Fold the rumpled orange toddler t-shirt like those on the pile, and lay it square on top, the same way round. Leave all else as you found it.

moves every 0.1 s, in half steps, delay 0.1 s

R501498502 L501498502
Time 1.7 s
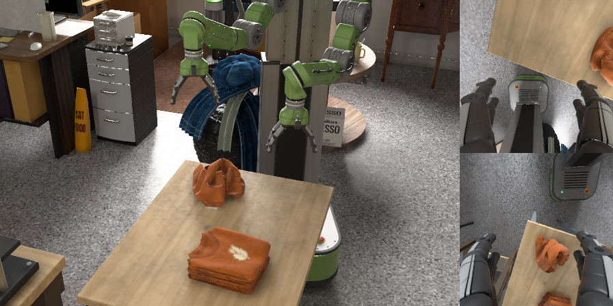C531 R471697671501600500600499502126t518426647i518574647m482574647r482426647e516659729 L552726642500600500400500498126t518574647i518426647m482426647r482574647e596675704

R504498502 L504498502
L505498504 B501500499
R505498504 B502500498
R504498502 L504500502
hold
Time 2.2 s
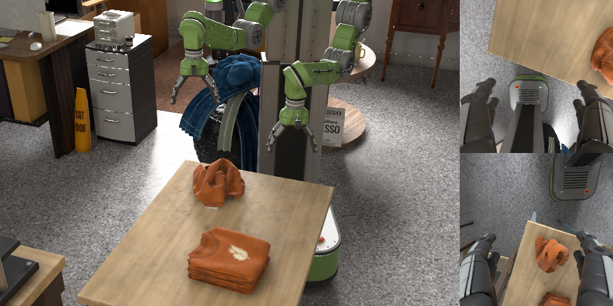C531 R471697672501600500600499502126t518426647i518574647m482574647r482426647e516659729 L552726642500600500400500498126t518574647i518426647m482426647r482574647e596675704

hold
hold
R508498502 L504496502500494500500
R515500498500498500500 L505492501500484500500
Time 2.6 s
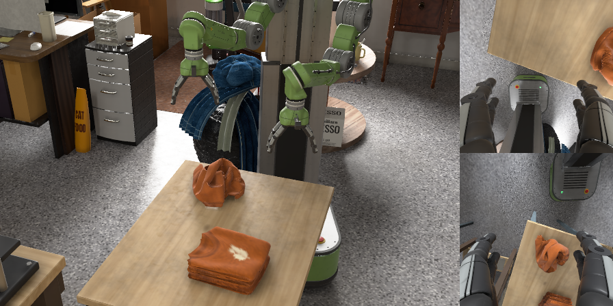C531 R471697671501600500600499502126t518426647i518574647m482574647r482426647e516659729 L552726642500600500400500498126t518574647i518426647m482426647r482574647e596676704

R522502494500496500500 L507490500500476500500
R526504493500496500500 L509488499500470500500
R531504493500496500500 L510486497500466500500
R531504493500496500500 L510486497500466500500
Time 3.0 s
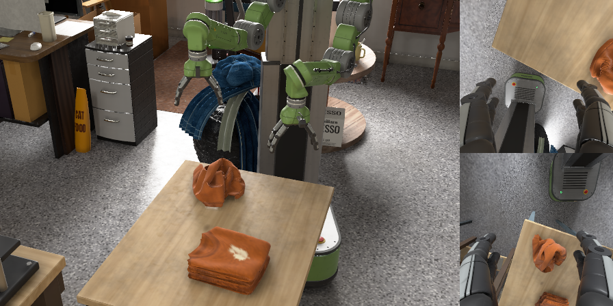C531 R475698670501600501600499504126t518426647i518574647m482574647r482426647e517659730 L553724641500600500402500482126t518574647i518426647m482426647r482574647e597676704

R532502495500496500500 L509486499500466500500
R532500495500496500500 L510486501500466500500
R531500493499496498500 L510486501500466500500
R530500491499496498500 L512486500500466500500
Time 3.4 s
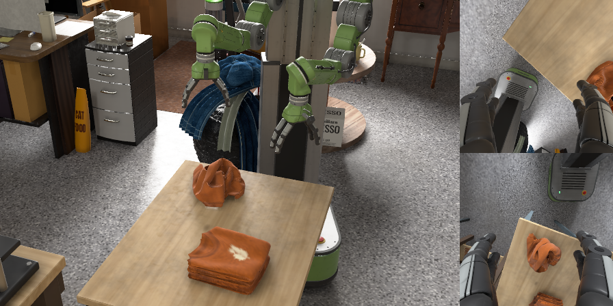C531 R481699668501600501600499507126t518426647i518574647m482574647r482426647e518660731 L555722641500600500409500458126t518574647i518426647m482426647r482574647e597675704

R528500492498496501500 L511486498500466500500
R528500492498496501500 L511488498500466500500
R529502494500496500500 L511488498500466500500
R529502494500496500500 L510488501500468500500
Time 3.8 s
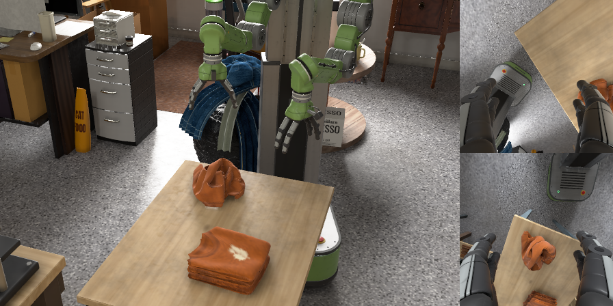C531 R487699666501600500600499510126t518426647i518574647m482574647r482426647e519661732 L557719640500600500423500437126t518574647i518426647m482426647r482574647e598675703

R530504491500496500500 L510486501500468500500
R529504490499496498500 L508488502500466500500
R529502490499496498500 L507488500500466500500
R530500491500496500500 L509486499500466500500
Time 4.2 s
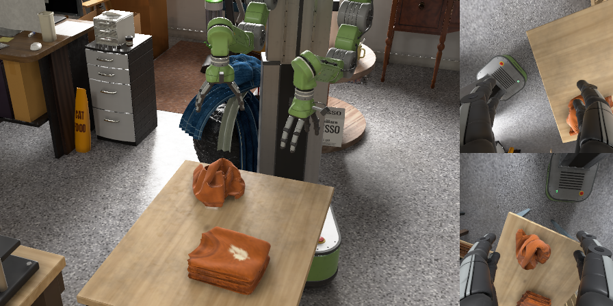C531 R493700664501600501599499513126t518426647i518574647m482574647r482426647e519662732 L558717640500600500440500420126t518574647i518426647m482426647r482574647e598675703

R531500493500496500500 L511486498500466500500
R529500494500496500500 L511490498500466500500
R528500492499496498500 L511490498500466500500
R528500492499494498500 L510490497500466500500
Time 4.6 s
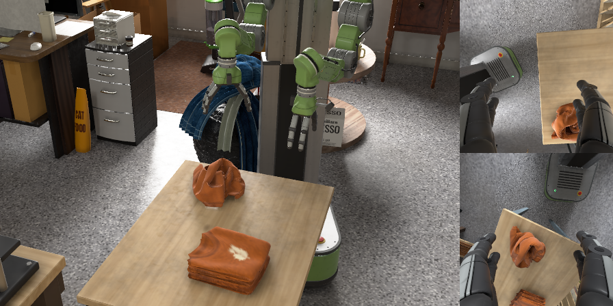C531 R498700662501600501599499515126t518426647i518574647m482574647r482426647e519663732 L560714639500600500459500409126t518574647i518426647m482426647r482574647e598675703

R528500492 L511490498500468500500
R529500494500496500500 L511488498500468500500
R529502494500496500500 L509486499500466500500
R527502495500496500500 L508486498500466500500
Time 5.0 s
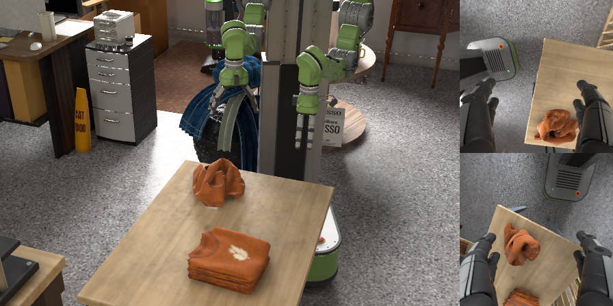C531 R505701660501600501598499519126t518426647i518574647m482574647r482426647e519663731 L562712638500600500486500401126t518574647i518426647m482426647r482574647e599675702

R529502494500496500500 L508486498500466500500
R529502494500496500500 L508486498500468500500
R525500494500496500500e501498497 L507488500500472500500
R518500496e500494500 L507492503500480500500
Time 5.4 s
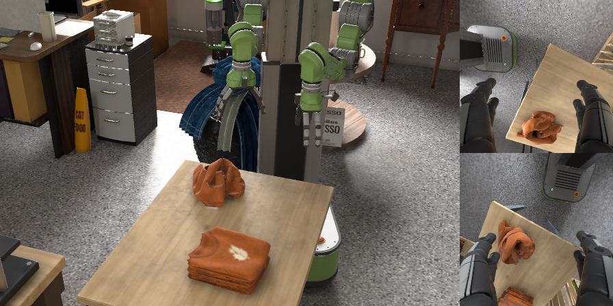C531 R510702658500600501598499522126t518426647i518574647m482574647r482426647e520664731 L564709637500600500510500401126t518574647i518426647m482426647r482574647e599674701

R511500498e500496500 L505496504500490500500
Re500500500 L502498503
hold
R501498502
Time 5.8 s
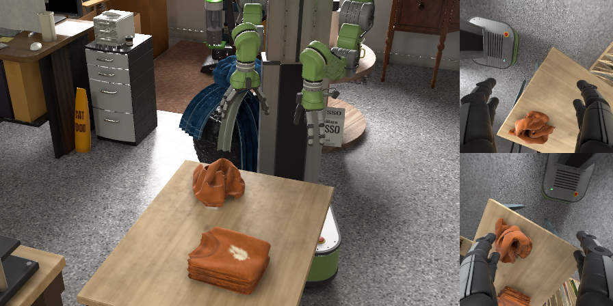C531 R513702658500600501597499523126t518426647i518574647m482574647r482426647e520663730 L564709638500600500520500402126t518574647i518426647m482426647r482574647e599674701

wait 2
R502498503 L502498503
L503498505
R502496503
hold
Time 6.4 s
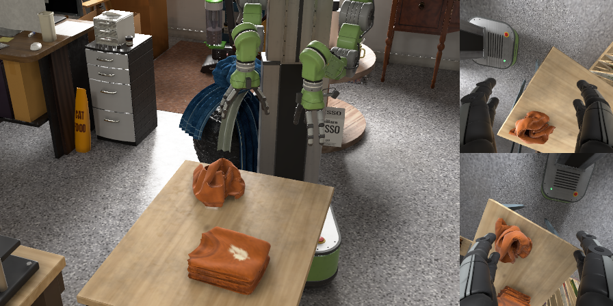C531 R513702658501600501597499523126t518426647i518574647m482574647r482426647e520663730 L564709638500600500520500402126t518574647i518426647m482426647r482574647e599674701

hold
hold
B503499497
B510497490
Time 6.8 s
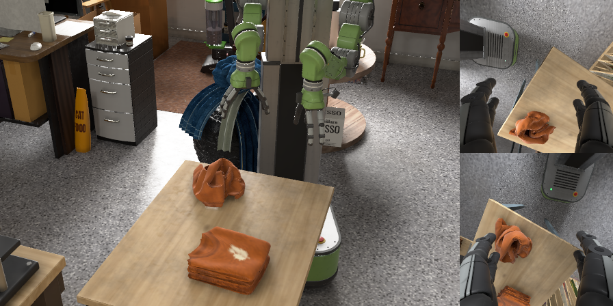C531 R513701658501600501597499523126t518426647i518574647m482574647r482426647e520663731 L564709638500600500520500402126t518574647i518426647m482426647r482574647e599674701

B520495480
L500500496 B531492470
R498504492 B540488460
B547486453
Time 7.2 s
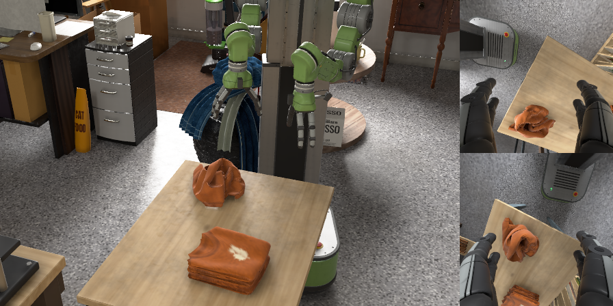C531 R505701653500600500599500516126t518426647i518574647m482574647r482426647e517663725 L555708630500600499513499401126t518574647i518426647m482426647r482574647e595674692

B551485449
B553484447
B552484448
B549485451
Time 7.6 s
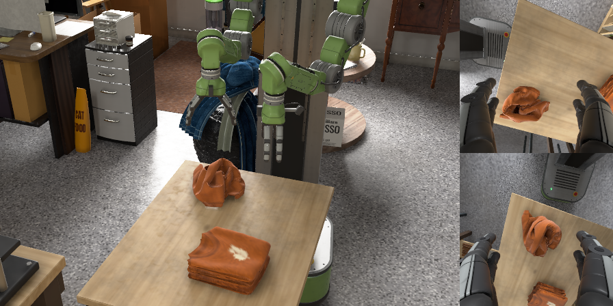C531 R483702641501600501600499501126t518426647i518574647m482574647r482426647e506663713 L529709610500600500498500400126t518574647i518426647m482426647r482574647e579674668

B543487456
R504498507498500501500 B536489463
B527492473
L506496506 B517495483
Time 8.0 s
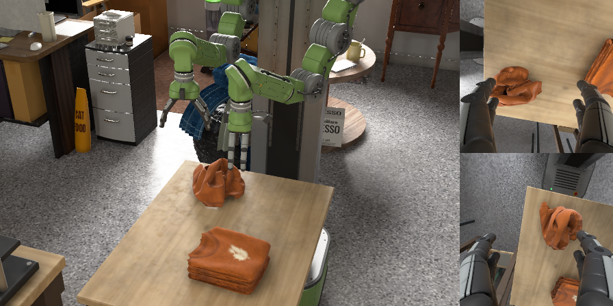C531 R464702635501600500599499489126t518426647i518574647m482574647r482426647e496663703 L506709599500600500486500401126t518574647i518426647m482426647r482574647e562674650

hold
hold
hold
hold
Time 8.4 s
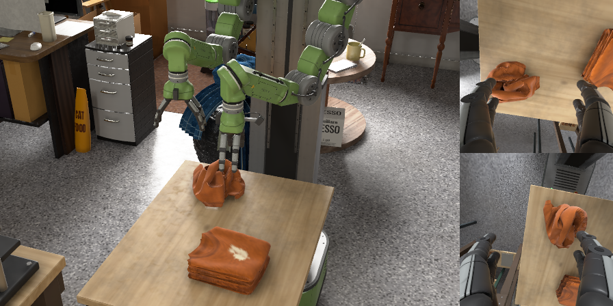C531 R462702635501600500599499487126t518426647i518574647m482574647r482426647e494663702 L503708598500600500484500401126t518574647i518426647m482426647r482574647e558674646

hold
R497502495
hold
hold
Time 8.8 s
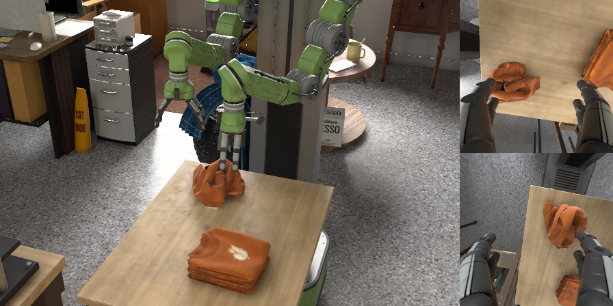C531 R461702635501600500599499487126t518426647i518574647m482574647r482426647e493663701 L503709598500600500484500401126t518574647i518426647m482426647r482574647e558674645

hold
R509510504t500501500i500499500m500499500r500501500
R513526502500498500500t500506500i500494500m500494500r500506500e503508505
R518544496500496500500t500511500i500489500m500489500r500511500e505514509
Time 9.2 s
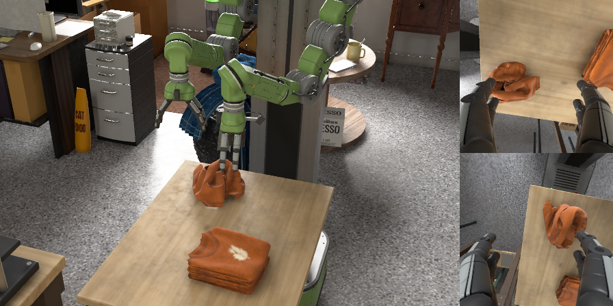C531 R462703635501600500599499487126t518427647i518573647m482573647r482427647e493664701 L503708598500600500484500401126t518574647i518426647m482426647r482574647e558674645

R523554495500494500500t500506502i500491503m500491503r500509503e505524511
R520562495500494500500t500499500i500501500m500501500r500500499
R516560495498494501500t500502499i500498499m500498499r500502499
R516560495497494499500t500508498i500493498m500493498r500507498
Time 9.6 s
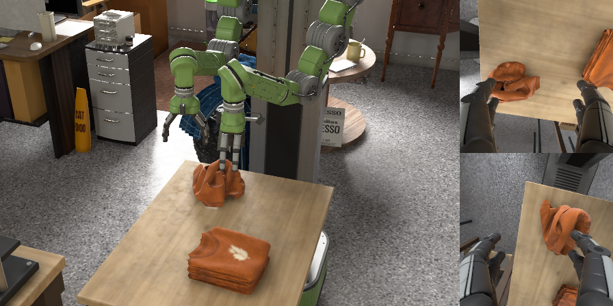C531 R466715634501600501600499491116t518433648i518565648m482565648r482436648e494668703 L503708598500600500484500401126t518574647i518426647m482426647r482574647e558674645

R520562497497494499500t500510499i500491499m500491499r500510499
R522564498498494501500t500510500i500490500m500490500r500511500
R521562496498494501500t500507500i500489500m500489500r500512500
R518550499t500506500i500489500m500489500r500512500
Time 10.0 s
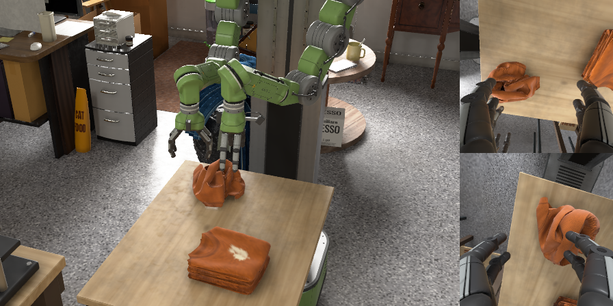C531 R470729633501600501600499496092t518446647i518554647m482554647r482447647e495673705 L503708598500600500484500401126t518574647i518426647m482426647r482574647e558674645

R513534499499496498500t500505500i500489500m500489500r500512500
R507518500t500507500i500489500m500489500r500511500
Rt500508500i500495500m500495500r500505500
Rt500508500i500495500m500495500r500504500
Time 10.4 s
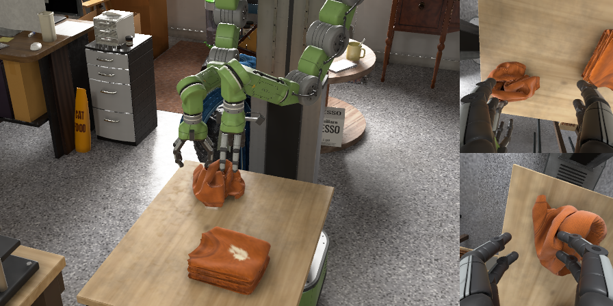C531 R472735632501600501600499498074t518452646i518542647m482542647r482460647e495675706 L503708598500600500484500401126t518574647i518426647m482426647r482574647e558674645

Rt500508500i500496500m500496500
Rt500504500i500491499m500491499r500509499
Rt500513498i500478495m500478495r500521495
R503500501t500504500i500499500m500499500r500501500
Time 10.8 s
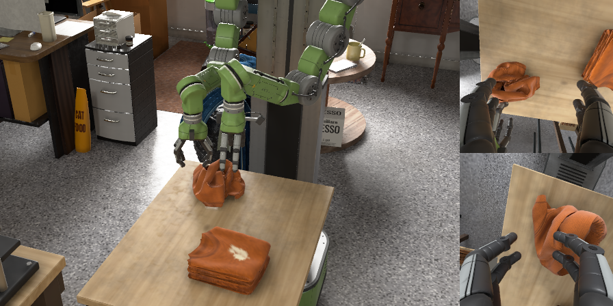C531 R472735632502600500600498498055t518462646i518533646m482533646r482468646e495675706 L503708598500600500484500401126t518574647i518426647m482426647r482574647e558674645

R501506502t500506500i500497500m500497500r500502500
R500514504t500501501i500506502m500506502r500494502
R499522505
R498526504t500502500i500499501m500499501r500500501
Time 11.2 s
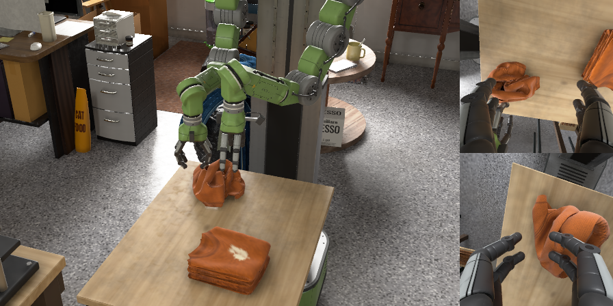C531 R472738633502600500600499498044t518469646i518529646m482529646r482471646e495676706 L503708598500600500484500401126t518574647i518426647m482426647r482574647e558674645

R495528503i500496500m500496500r500504500
R496530505t500508498i500487497m500487497r500512497
R499532503t500502500i500496499m500496499r500503500
R504532502t500499501i500503501m500503501r500497501
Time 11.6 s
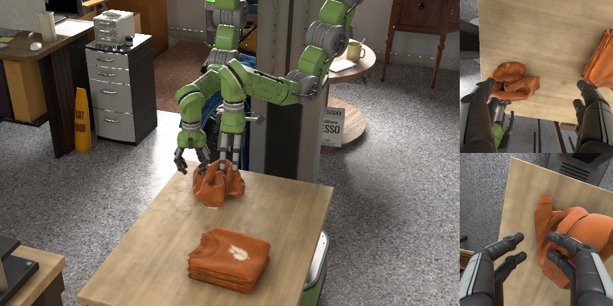C531 R470744633502600501600498498032t518475645i518522645m482522645r482477645e495677706 L503708598500600500484500401126t518574647i518426647m482426647r482574647e558674645

R505532501
R503532501
R501526502i500502500m500502500
R500518500
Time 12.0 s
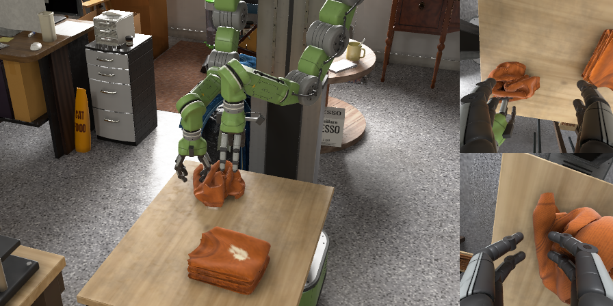C531 R471751633502600500600498498039t518472647i518527647m482527647r482473647e495678706 L503708598500600500484500401126t518574647i518426647m482426647r482574647e558674645

hold
hold
hold
Rm500501501
hold
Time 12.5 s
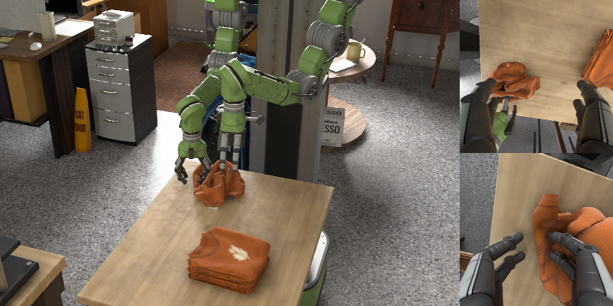C531 R471752633502600500600498498040t518472647i518527646m482527646r482472647e495679705 L503708598500600500484500401126t518574647i518426647m482426647r482574647e558674645

R503504501m500502501
R503508501i500501500
R503510501
R504510502t500501500
R504510502t500502500i500499501m500500501r500502500
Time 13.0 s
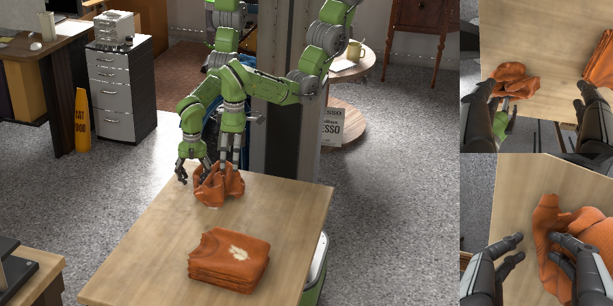C531 R471753633502600500600498499039t518472647i518527646m482527646r482472647e495679705 L503708599500600500484500401126t518574647i518426647m482426647r482574647e558674645

Rt500507498i500492499m500493499r500509498
Rt500502500i500499501m500500501r500502500
Rt500504499i500495499m500496500r500505499
Rt500509498i500487497m500488498r500512497
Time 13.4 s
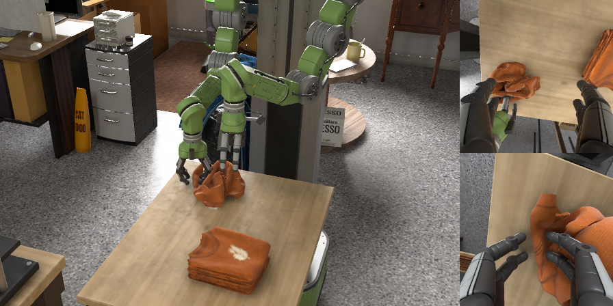C531 R471753632502600500600498498031t518476646i518523646m482524645r482477646e495679705 L503708598500600500484500401126t518574647i518426647m482426647r482574647e558674645

Rt500501501i500499501m500499502r500501501
Rt500504499i500494499m500495500r500507499
Rt500497501i500505502m500506503r500496502
Rt500499501i500503502m500504503r500499501
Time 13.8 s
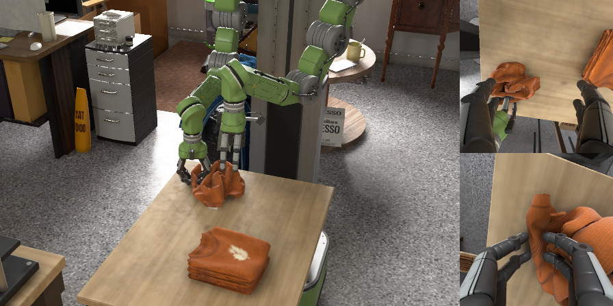C531 R471753632502600500600498498020t518481645i518517644m482518644r482484645e495679705 L503708598500600500484500401126t518574647i518426647m482426647r482574647e558674645

Rt500504499i500495499m500496500r500505498
Rt500511496i500487496m500488496r500515494
Rt500512496i500484495m500485495r500517494
Rt500515494i500479491m500479492r500521491
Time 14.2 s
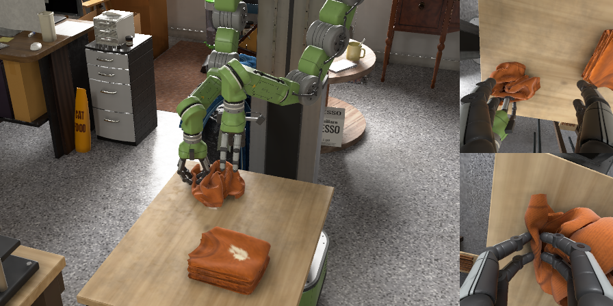C531 R471753632502600500600498498007t518488644i518511643m482511642r482491642e495679705 L503708598500600500484500401126t518574647i518426647m482426647r482574647e558674645

hold
Rt500513495i500483492m500481492r500518491
Ri500482492r500519491
Rt500516492i500477488m500476488r500524487
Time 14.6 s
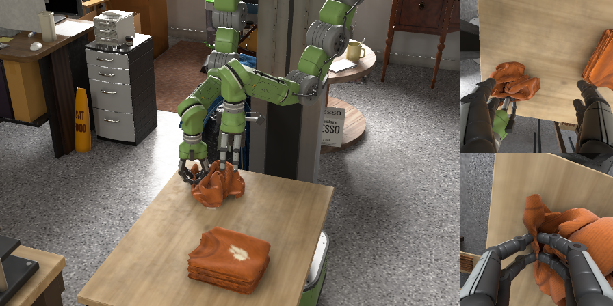C531 R471754632502600500600498498001t518491643i518508642m482509643r482493643e495679705 L503708598500600500484500401126t518574647i518426647m482426647r482574647e558674645

Rt500519490i500473485m500473485r500528484
Rt500520489i500472483m500471483r500528482
Rr500529482
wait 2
R499494503
R498482501
R498468501t500521489
R498456501
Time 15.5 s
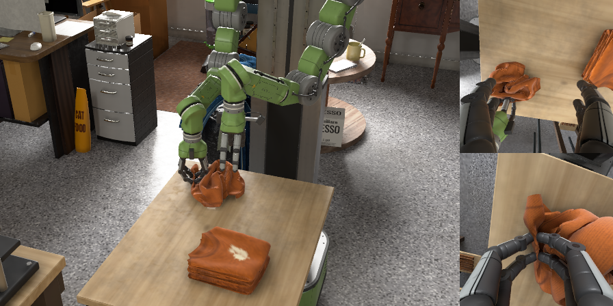C531 R471752633502600500600498498000t518491644i518507643m482509643r482494643e495679705 L503708598500600500484500401126t518574647i518426647m482426647r482574647e558674645

R497452502m500471483
R496450500500496500500i500471482
R494450501500494500500t500521488m500470482
R493450504501492502500r500530481
